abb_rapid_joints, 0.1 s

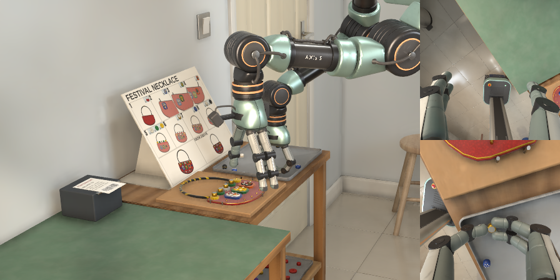R joints -23 26 90 26 -66 66, 266 -390 13, 0 0 -100, 41 -91 0, 5, tips 0 -12 129, 12 10 130, -12 10 131. L joints 41 -12 58 -9 -99 96, 614 134 243, 0 0 -100, 0 -100 0, 126, tips 0 75 145, 12 -74 147, -12 -74 147. Torso joints 945. Base. Camera 1195 1283 699, -38 -88 -29, -91 41 -4
T_ROB_R: MoveAbsJ [-23.4,25.7,90.2,25.6,-66.4,65.7], vmax, fine, tool0;
T_ROB_R: g_MoveTo 4.7;
T_ROB_R: Set_thumb [0.0,-11.6,129.3];
T_ROB_R: Set_index [11.5,10.2,130.1];
T_ROB_R: Set_middle [-11.5,10.2,130.5];
T_ROB_L: MoveAbsJ [40.9,-11.5,58.0,-8.8,-99.4,96.2], vmax, fine, tool0;
T_ROB_L: g_MoveTo 126.1;
T_ROB_L: Set_thumb [0.0,75.2,145.4];
T_ROB_L: Set_index [11.5,-74.1,146.5];
T_ROB_L: Set_middle [-11.5,-74.1,146.5];
Set_torso [945.0];
Set_base [0.0,0.0,0.0];

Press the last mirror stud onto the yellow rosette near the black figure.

T_ROB_R: MoveAbsJ [-24.0,26.4,91.9,26.0,-67.3,66.5], vmax, fine, tool0;
T_ROB_R: g_MoveTo 1.7;
T_ROB_R: Set_thumb [0.0,-9.8,128.6];
T_ROB_R: Set_index [11.5,9.6,129.7];
T_ROB_R: Set_middle [-11.5,8.1,129.8];
T_ROB_L: MoveAbsJ [41.0,-11.5,57.9,-8.8,-99.4,96.2], vmax, fine, tool0;
Set_base [-0.2,-0.1,0.0];
